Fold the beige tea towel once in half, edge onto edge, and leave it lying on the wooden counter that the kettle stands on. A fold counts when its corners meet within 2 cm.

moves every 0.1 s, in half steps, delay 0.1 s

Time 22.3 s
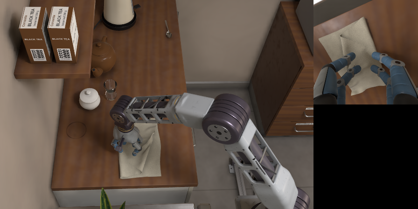C555 R484816427503600499404503528035t518470647i518521647m482519647r482481647e554705390

R489512473500524500500t500504499i500493498m500494498r500506498
R494512481498522500500t500512495i500480492m500482492r500519492
R497514488498516500500t500503500i500499500m500501500r500500499
R497516492500512500500t500506499i500494499m500496499r500505499
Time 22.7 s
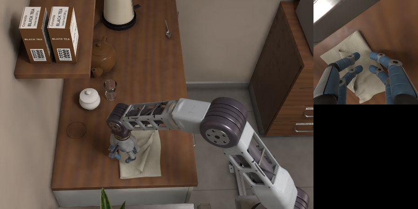C555 R482819421503600499410503544016t518481646i518513645m482512645r482488645e552706388

R497510494t500498503i500510504m500510504r500490504
Rt500499501
Rm500506502
hold
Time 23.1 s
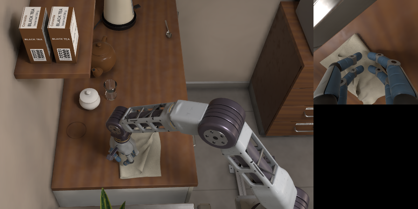C555 R481821420503600498413503549014t518484647i518514646m482514646r482486646e551707388

R502500500t500499500i500502500m500502500r500498500
R508498497500490500500t500495500i500505500m500505500r500495500
R514496496500480502500t500492500i500508500m500508500r500492500
R521494494500472502500t500490500i500510500m500510500r500490500
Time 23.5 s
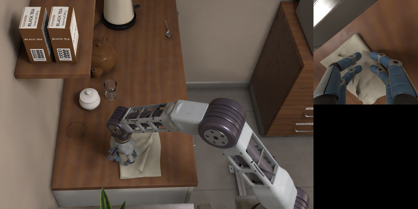C555 R482821420503600498411503546020t518482647i518518647m482518647r482482647e552706388

R529494491500464502500t500489500i500511500m500511500r500489500
R531494488500460502500t500489500i500512500m500512500r500488500
R531496490500462502500t500488500i500512500m500512500r500488500
R527500491500462502500t500489500i500512500m500512500r500488500
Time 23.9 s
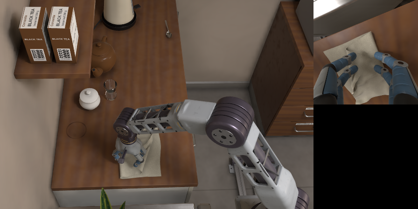C555 R487820418501600499403501523045t518469647i518530647m482530647r482470647e556702386

R525500491500462502500t500488500i500512500m500512500r500488500
R523504491500464502500t500489500i500512500m500512500r500488500
R519508494500466502500t500490500i500511500m500511500r500489500
R514518496500472500500t500494500m500507500r500493500
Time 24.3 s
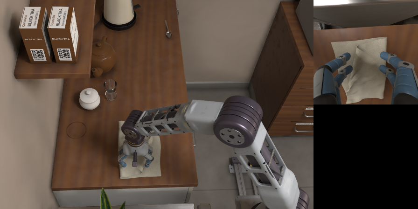C555 R493820416499600500400499495073t518455647i518544647m482544647r482456647e561699385

R512524497500480500500
R508526497
R504524500
R500522500500500500500
